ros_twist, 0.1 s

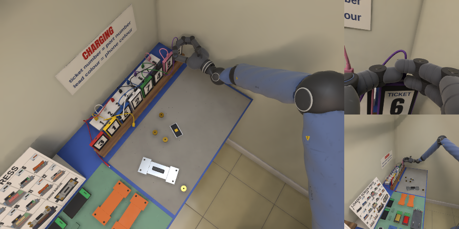R 262 -1285 1006, 52 -85 -9, -84 -53 10, 0, tips 0 -10 158, 15 -1 158, -15 15 164. Base. Camera 427 -610 1880, -8 -35 -94, -98 19 1

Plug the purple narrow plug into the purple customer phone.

twist: {linear: {x: 0.002, y: 0.006, z: -0.003}, angular: {x: -0.01, y: 0.00, z: -0.13}}
gripper: {position: 0.000}
thumb: {thumb_x: 0.000, thumb_y: 0.000, thumb_z: 0.000}
index: {index_x: 0.000, index_y: 0.000, index_z: 0.000}
middle: {middle_x: 0.000, middle_y: 0.000, middle_z: 0.000}
cmd_vel: {linear: {x: 0.000, y: 0.000}, angular: {z: 0.00}}
